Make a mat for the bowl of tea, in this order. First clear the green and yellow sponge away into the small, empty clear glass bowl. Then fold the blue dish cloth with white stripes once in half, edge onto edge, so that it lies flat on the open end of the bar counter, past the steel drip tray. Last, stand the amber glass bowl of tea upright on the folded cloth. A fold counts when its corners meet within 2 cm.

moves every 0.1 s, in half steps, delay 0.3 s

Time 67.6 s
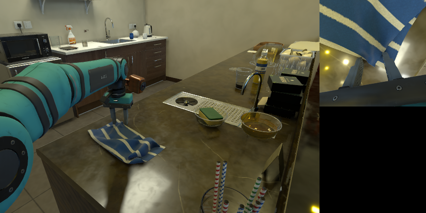C526 R457605426500600500401500513040

R502496498500500500490
R502496498500500500490
R500496498500500500490
R500496498500500500495
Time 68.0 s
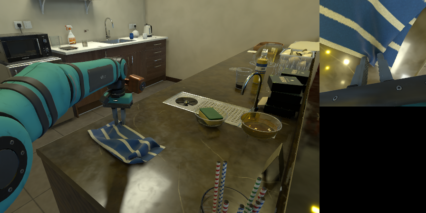C526 R457605426500600500401500513020

R500498498500500500495
hold
hold
hold
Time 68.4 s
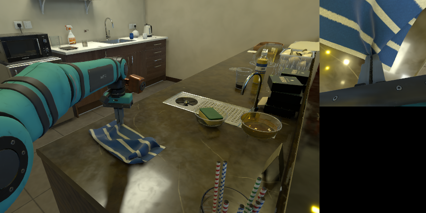C526 R457605426500600500401500513003

hold
hold
hold
hold
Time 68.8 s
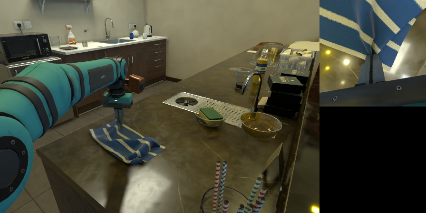C526 R456605426500600500401500513003

hold
hold
hold
hold
